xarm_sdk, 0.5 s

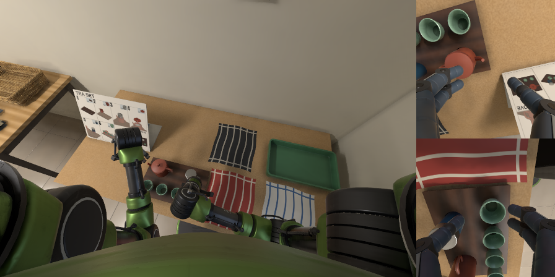R 237 66 873, 0 0 -100, -98 21 0, 65, tips 0 -41 146, 12 41 147, -12 41 147. L 395 337 952, 0 0 -100, 53 85 0, 66, tips 0 42 145, 12 -41 147, -12 -41 147. Base. Camera 97 3 1655, 48 1 -87, 2 -100 0
right.set_servo_cartesian([236.7, 66.1, 873.0, 179.7, 0.0, -102.3])
right.set_gripper_position(440)
right.move_thumb(0.0, -41.5, 145.6)
right.move_index(11.5, 41.1, 146.9)
right.move_middle(-11.5, 40.8, 146.9)
left.set_servo_cartesian([394.6, 336.8, 951.8, 180.0, 0.2, 148.0])
left.set_gripper_position(445)
left.move_thumb(0.0, 42.2, 145.2)
left.move_index(11.5, -41.1, 146.9)
left.move_middle(-11.5, -40.8, 146.6)
base.move(0.0, 0.0, 0.0)

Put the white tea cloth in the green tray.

right.set_servo_cartesian([283.7, -42.5, 907.2, 180.2, -0.1, -105.5])
right.set_gripper_position(375)
right.move_thumb(0.0, -35.5, 145.5)
right.move_index(11.5, 36.5, 146.6)
right.move_middle(-11.5, 36.0, 146.7)
left.set_servo_cartesian([394.7, 336.2, 952.0, 179.9, 0.1, 148.0])
left.set_gripper_position(451)
left.move_thumb(0.0, 41.7, 145.2)
left.move_index(11.5, -41.5, 146.9)
left.move_middle(-11.5, -40.5, 146.6)
base.move(0.0, 0.1, 0.0)
